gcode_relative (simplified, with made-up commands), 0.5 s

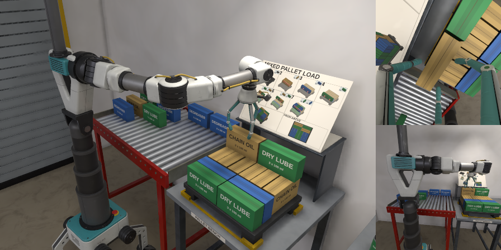R 412 -681 1046, 3 3 -100, -99 14 -2, 101, tips 0 -57 199, 49 28 199, -49 29 199. Base. Camera -629 -1253 1674, 67 58 -46, 65 -76 0

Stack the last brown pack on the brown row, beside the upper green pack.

G91 G1 X-12.4 Y103.7 Z17.2 A-0.4 B0.2 C0.0 S101.4
